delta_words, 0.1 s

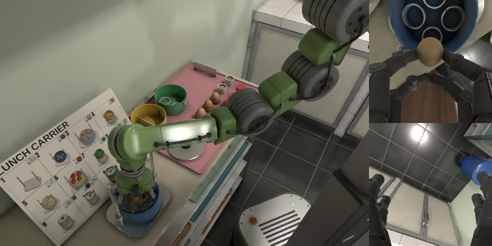R 755 658 1098, 0 100 0, -100 0 6, 126, tips 18 -74 147, 18 74 147, -18 74 147, -18 -74 147. L -133 730 391, -4 100 -5, 97 5 23, 29, tips 18 22 147, 18 -23 147, -18 -7 142, -18 6 142. Base. Camera 859, 0 72 69, 100 0 0

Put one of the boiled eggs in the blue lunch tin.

R right 0i500500500m500500500r500500500 L down 12 ccw 1 close 15t500484494i500523492m500504498r500496498 B500500500
